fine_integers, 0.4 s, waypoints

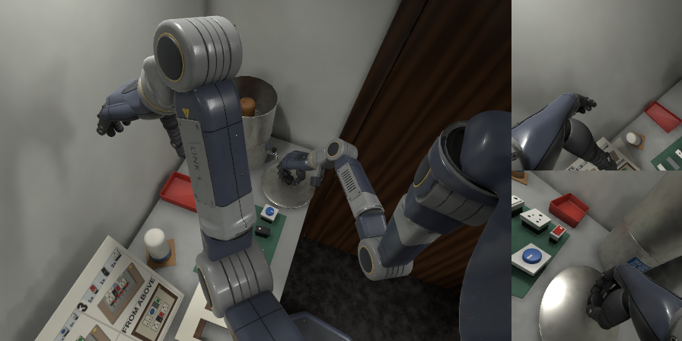R 368 -440 762, 0 0 -100, 100 0 0, 21, tips 16 27 124, 21 62 125, 3 65 125, -12 58 122, -28 60 109. L 537 -68 1233, 0 0 -100, -100 0 0, 96, tips 15 12 123, 21 -106 124, 4 -106 125, -13 -107 122, -28 -104 102. Base. Camera 257 176 1638, 21 -55 -81, -88 -47 9
36814,-43997,76221,22174,22192,20,2108,1574,2726,12377,2113,6193,12503,267,6477,12521,-1233,5830,12176,-2752,6041,10913,53726,-6842,123278,-22216,22212,55,9600,1504,1198,12309,2111,-10565,12424,400,-10619,12530,-1255,-10691,12154,-2815,-10436,10223,0,0,0

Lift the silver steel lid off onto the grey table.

36762,-43841,75869,22180,22207,-12,643,1682,4524,11877,2008,5187,12200,364,5667,12210,-1234,5854,12177,-2743,6120,10915,53753,-6856,123261,-22216,22213,37,9600,1504,1198,12309,2111,-10565,12424,400,-10619,12530,-1255,-10691,12154,-2815,-10436,10223,0,0,0
